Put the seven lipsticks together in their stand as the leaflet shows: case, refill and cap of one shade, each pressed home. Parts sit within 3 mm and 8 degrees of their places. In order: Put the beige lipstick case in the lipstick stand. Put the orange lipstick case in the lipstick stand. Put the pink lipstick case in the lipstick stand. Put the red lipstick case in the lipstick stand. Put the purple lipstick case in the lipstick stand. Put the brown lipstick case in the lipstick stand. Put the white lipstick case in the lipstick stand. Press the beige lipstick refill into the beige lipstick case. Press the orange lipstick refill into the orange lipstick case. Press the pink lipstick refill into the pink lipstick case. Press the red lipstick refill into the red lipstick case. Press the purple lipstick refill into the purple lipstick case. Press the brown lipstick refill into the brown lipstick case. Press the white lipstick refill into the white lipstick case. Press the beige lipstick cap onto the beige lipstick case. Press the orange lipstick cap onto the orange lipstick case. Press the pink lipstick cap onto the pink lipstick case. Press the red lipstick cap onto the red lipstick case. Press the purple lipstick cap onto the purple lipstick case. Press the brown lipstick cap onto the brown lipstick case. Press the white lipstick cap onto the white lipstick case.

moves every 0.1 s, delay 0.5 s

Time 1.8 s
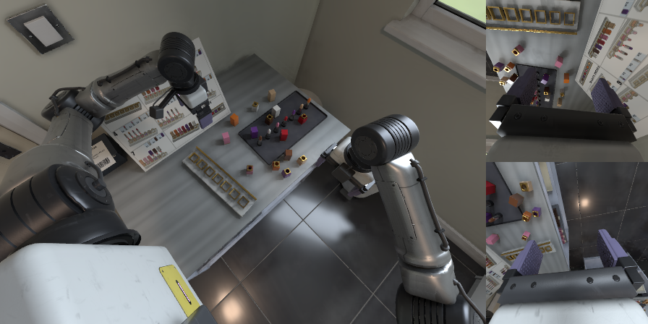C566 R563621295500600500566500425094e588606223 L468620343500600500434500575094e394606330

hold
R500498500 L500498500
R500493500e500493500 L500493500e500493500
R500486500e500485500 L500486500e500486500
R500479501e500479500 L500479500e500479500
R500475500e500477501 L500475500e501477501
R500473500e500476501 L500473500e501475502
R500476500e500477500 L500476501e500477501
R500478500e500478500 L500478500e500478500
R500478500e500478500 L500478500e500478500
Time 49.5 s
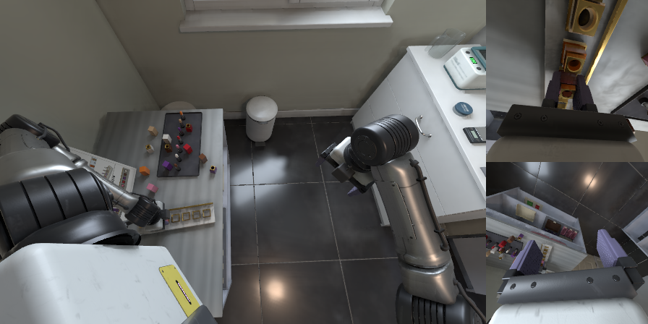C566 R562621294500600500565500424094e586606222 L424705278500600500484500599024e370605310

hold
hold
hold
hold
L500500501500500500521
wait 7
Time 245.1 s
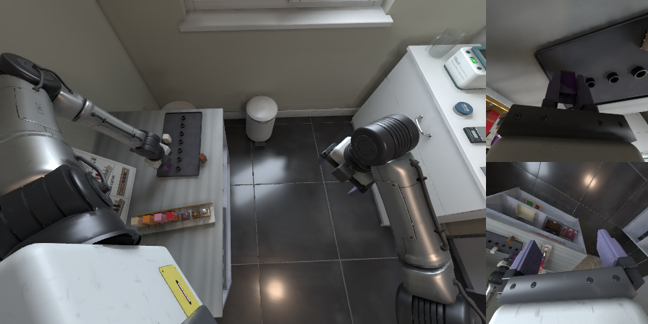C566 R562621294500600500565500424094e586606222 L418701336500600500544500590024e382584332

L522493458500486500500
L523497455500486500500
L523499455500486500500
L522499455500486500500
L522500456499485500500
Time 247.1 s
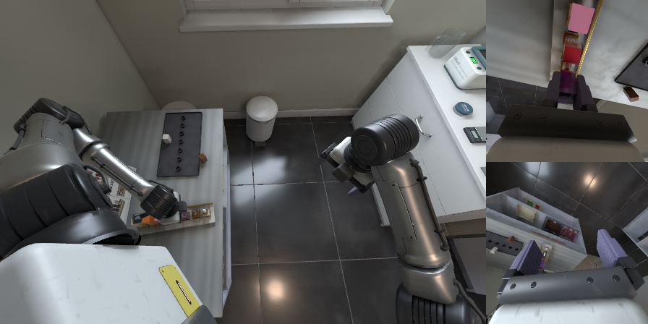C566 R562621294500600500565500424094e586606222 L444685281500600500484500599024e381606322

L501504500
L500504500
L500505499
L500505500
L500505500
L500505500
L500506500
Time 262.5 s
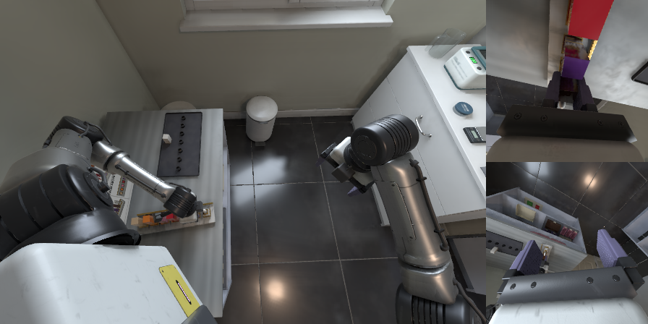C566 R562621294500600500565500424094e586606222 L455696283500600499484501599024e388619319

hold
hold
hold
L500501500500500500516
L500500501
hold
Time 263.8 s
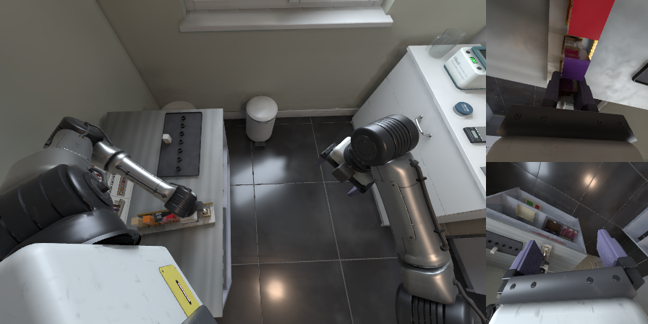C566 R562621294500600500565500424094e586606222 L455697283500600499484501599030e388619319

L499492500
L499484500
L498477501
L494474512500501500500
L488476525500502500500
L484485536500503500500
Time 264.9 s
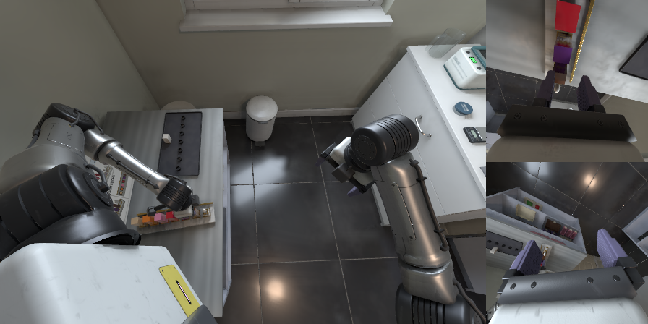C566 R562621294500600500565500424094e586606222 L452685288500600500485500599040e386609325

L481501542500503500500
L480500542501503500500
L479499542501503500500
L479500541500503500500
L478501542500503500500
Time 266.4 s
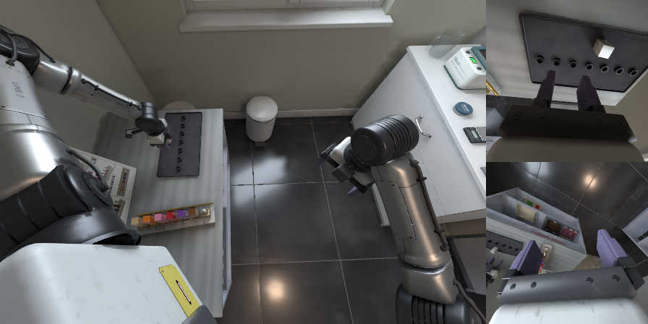C566 R562621294500600500565500424094e586606222 L421684354500600499501501600040e383568336

L499531501
L500525500
L500519499
L500514499
L501511500
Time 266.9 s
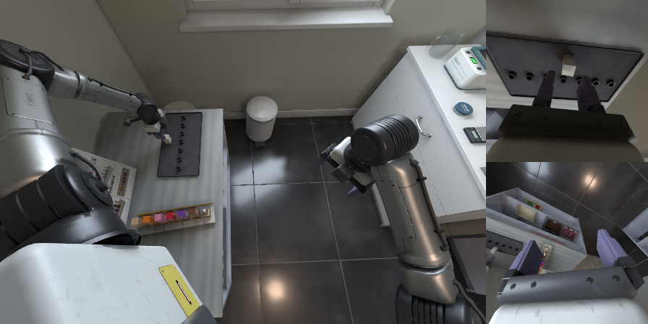C566 R562621294500600500565500424094e586606222 L412694370500600500504500600040e384580334

L502507500
hold
L500501501
hold
L500500500
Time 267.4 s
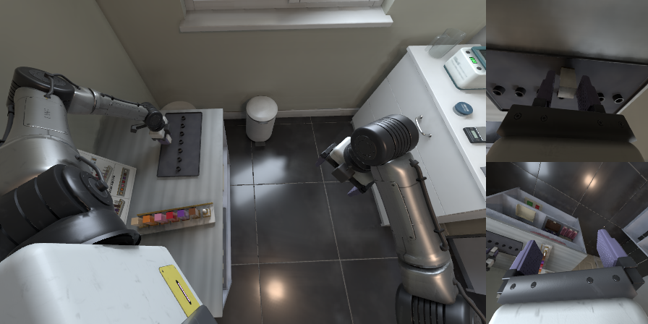C566 R562621294500600500565500424094e586606222 L412706370500600500504500600040e385592332

L501500499500500500479
hold
L500500500
hold
hold
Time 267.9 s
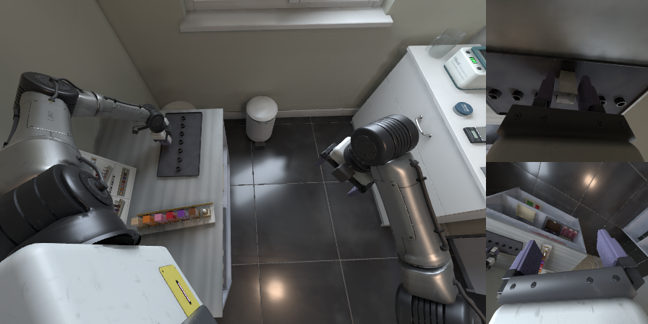C566 R562621294500600500565500424094e586606222 L412708370500600500504500600040e386595332

hold
hold
hold
L500500500500500500492
hold
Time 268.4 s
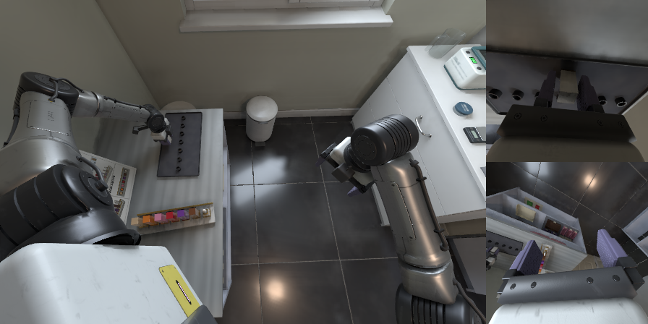C566 R562621294500600500565500424094e586606222 L412708370500600500504500600033e386595332

hold
L500495500
L500488500
L499476501
L499467500
L501458496
L505455489
L512461479499499500500
L519472469499498500500
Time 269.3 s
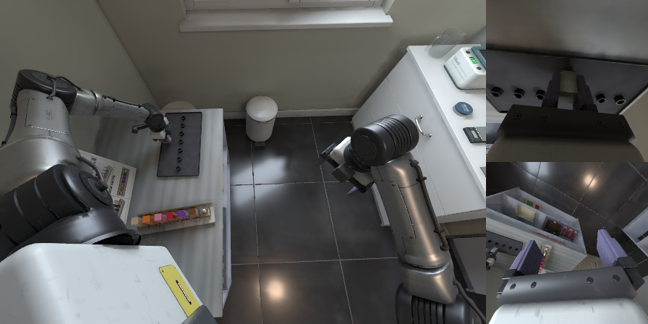C566 R562621294500600500565500424094e586606222 L412706370500600500504500600024e385592332

L524484462499497500500
L525492460499497500500
L526497459500497500500
L526499460500497500500
L526500460500497500500
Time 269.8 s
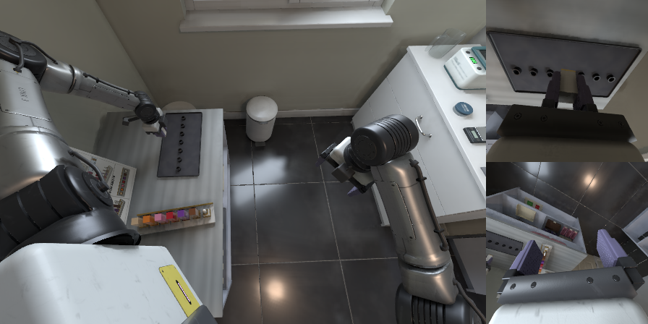C566 R562621294500600500565500424094e586606222 L414686366500600501504499600024e383570335

L526500459499497500500
L526500457499497499500
L526501457500497499500
L525501457500497500500
L525501458500497500500
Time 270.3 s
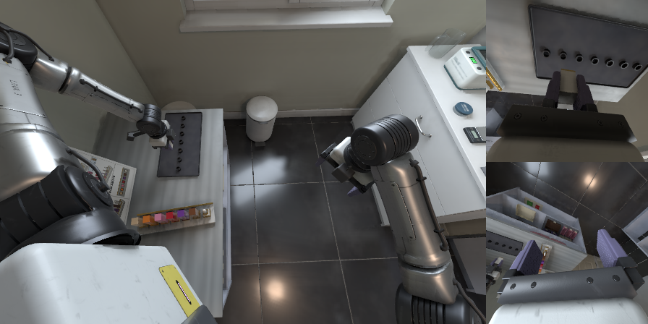C566 R562621294500600500565500424094e586606222 L427681346499600500499500600024e384566336

L524501459500497500500
L523501458500498500500
L524501457499498500500
L525500458499497500500e509545489
L524500460500497500500e512545488
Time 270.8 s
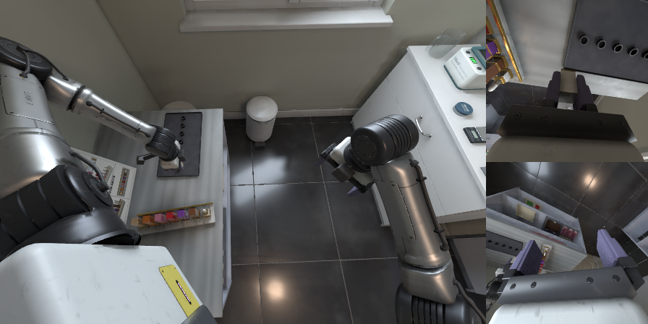C566 R562621294500600500565500424094e586606222 L440681324500600500493500600024e383578335

L522500463500498500500
L520500468500498500500
L518500473500498500500
L515502479
L512504484500499500500
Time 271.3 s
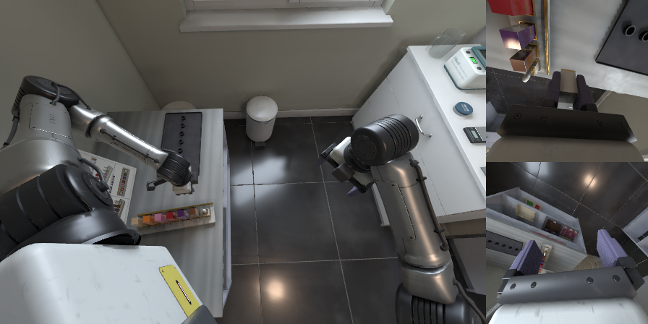C566 R562621294500600500565500424094e586606222 L453682302500600500488500599024e385598330

L507507491
L503508496
L500507500
L499504500
hold
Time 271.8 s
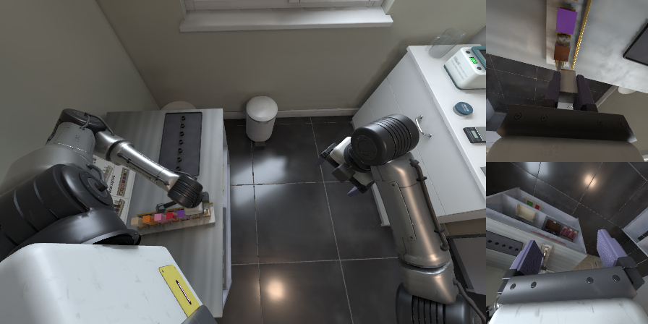C566 R562621294500600500565500424094e586606222 L463682287500600500485500599024e392618323

L500500500
hold
hold
L501501500
L501502500
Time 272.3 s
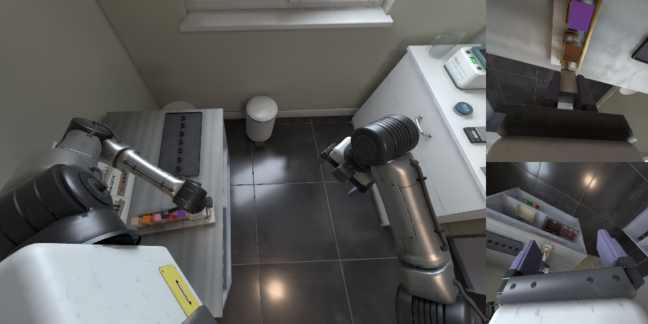C566 R562621294500600500565500424094e586606222 L465685284500600500484500599024e393622320

L501503500
L500503500
L500505500
L500506500
L500507500
L500506500
L500506501
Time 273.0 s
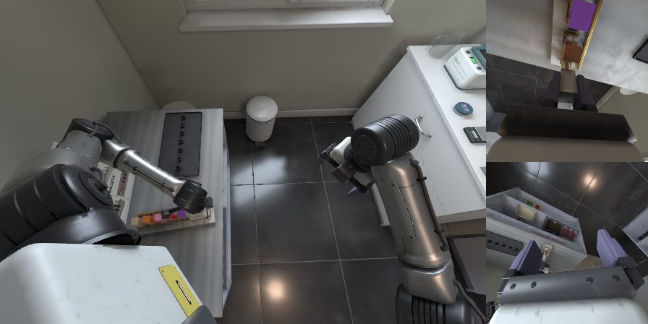C566 R562621294500600500565500424094e586606222 L465686284500600500484500599024e393622320

L501506500
L501505500
L500505500
L499505501
L499506501
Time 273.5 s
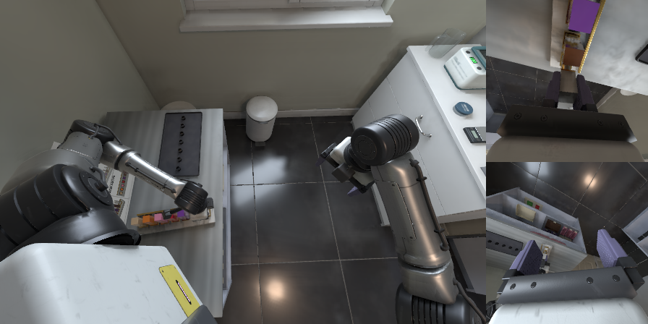C566 R562621294500600500565500424094e586606222 L465689284500600500484500599024e394623319

L500506500
L500506499
L500506499
L500506500
L500505500
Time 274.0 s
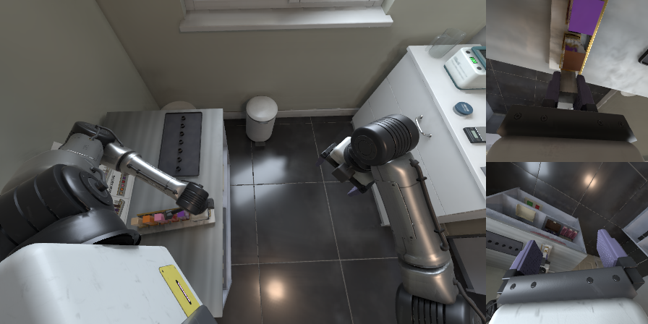C566 R562621294500600500565500424094e586606222 L465692285500600500484500599024e394624319

L500504500
L500504500
L500504500
L499504499
L499504500
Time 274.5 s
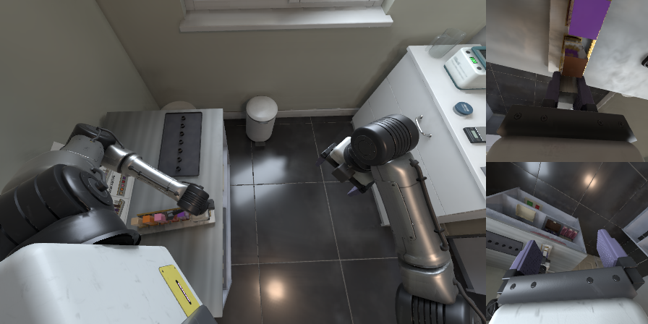C566 R562621294500600500565500424094e586606222 L465695284500600500484500599024e394625318

L499504500
L500500499
hold
hold
hold
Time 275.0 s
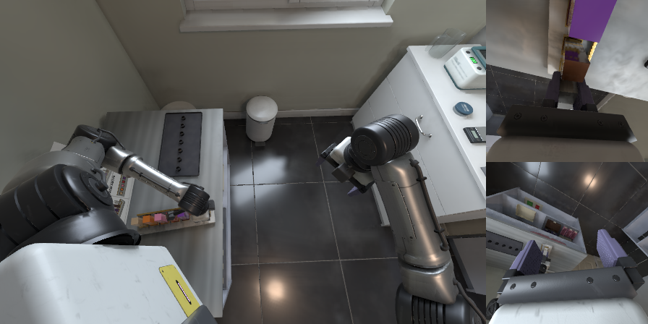C566 R562621294500600500565500424094e586606222 L465697284500600500484500599024e394626317

hold
hold
L500500500
L500499501
L500498501
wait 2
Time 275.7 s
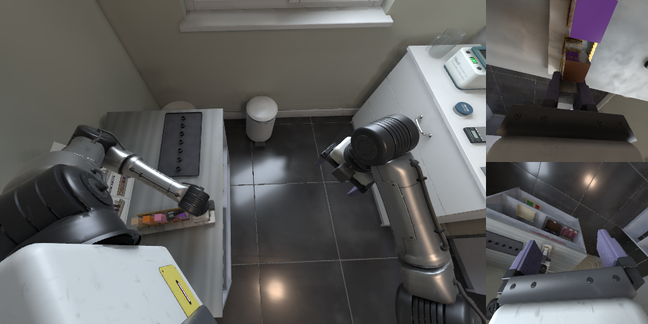C566 R562621294500600500565500424094e586606222 L465696284500600500484500599024e394626317

hold
L500502500
L500504499
L500504499
L500504500
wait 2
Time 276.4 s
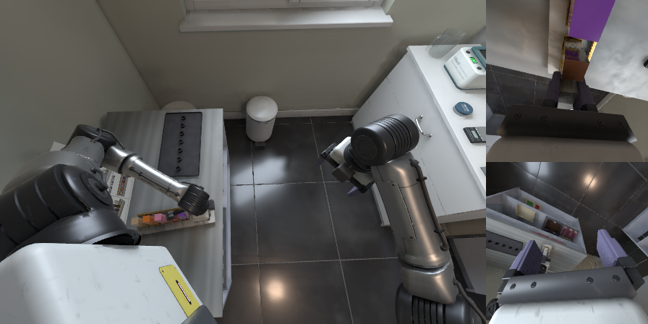C566 R562621294500600500565500424094e586606222 L465696284500600500484500599024e394626317

L500502499500500500516
L500501499
L500500500
hold
hold
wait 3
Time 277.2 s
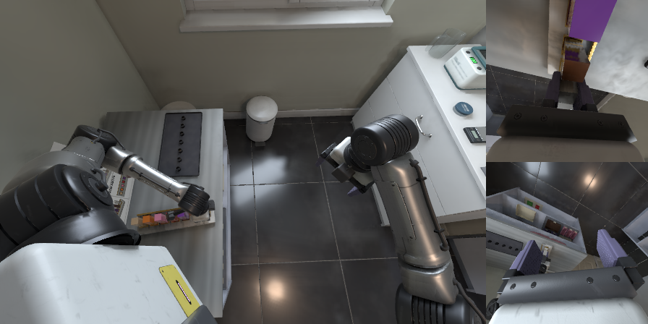C566 R562621294500600500565500424094e586606222 L465696284500600500484500599024e394626317

L499496500
L499490500
L500479500
L501471501500500500508
L503464505
L504462511500500500520
L508465521
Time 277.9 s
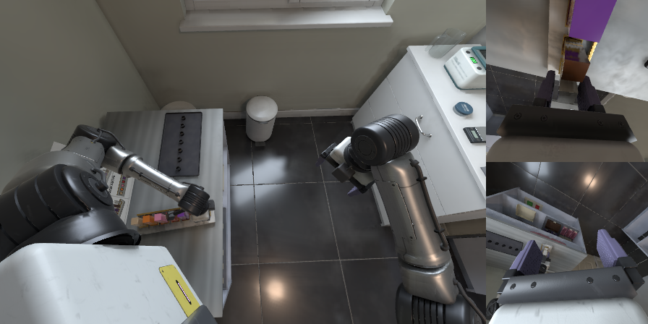C566 R562621294500600500565500424094e586606222 L465696284500600500484500599040e394626317

L509470529500500500528
L509473533
L508474534500500500520
L508476533
L509478531500500500510
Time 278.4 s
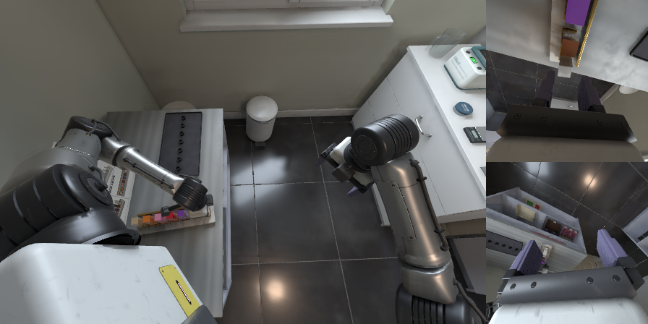C566 R562621294500600500565500424094e586606222 L466681287500600500484500599044e393620322

L508482526
L506486521500500500504
L504491515
L503495511
L502497506
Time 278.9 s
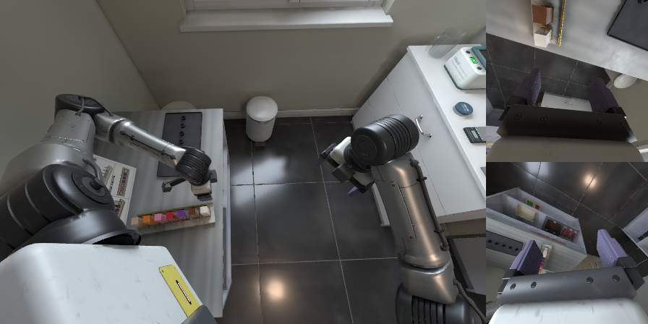C566 R562621294500600500565500424094e586606222 L470666303500600500484500599082e394608331

L501499503
hold
L500500500
hold
hold
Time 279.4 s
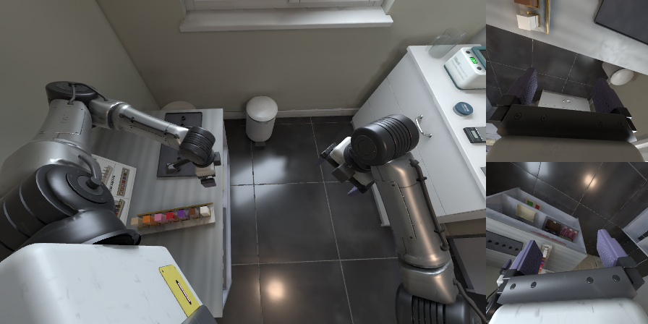C566 R562621294500600500565500424094e586606222 L473660313500600500484500599094e395602335

hold
hold
hold
hold
hold
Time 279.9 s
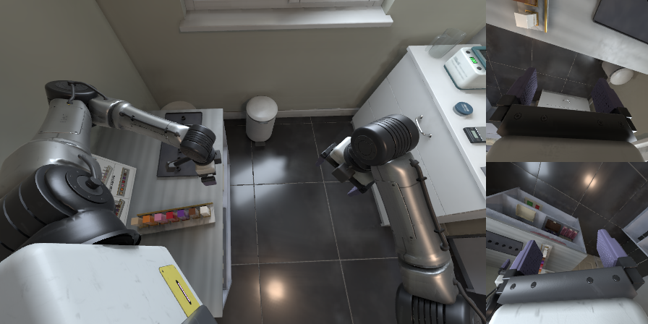C566 R562621294500600500565500424094e586606222 L473659313500600500484500599094e395602335

hold
hold
hold
hold
hold
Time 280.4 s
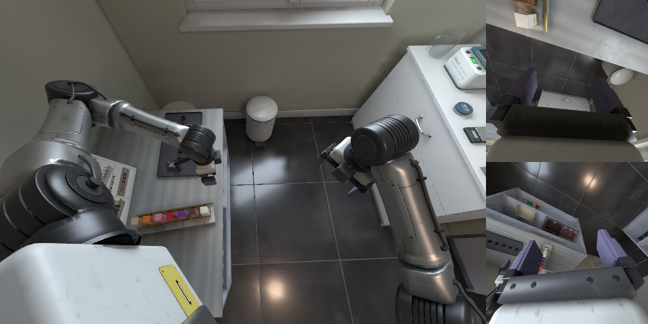C566 R562621294500600500565500424094e586606222 L473659313500600500484500599094e395602335

done
